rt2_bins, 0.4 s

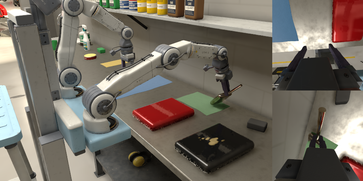R 971 -213 1002, 37 -1 -93, -90 -26 -36, 11. L 592 145 1069, 0 0 -100, 0 -100 0, 80. Camera -22 -982 1550, 46 79 -40, 85 -52 -5

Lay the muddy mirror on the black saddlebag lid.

0 114 127 145 128 128 136 255 128 128 128 128 128 128 0
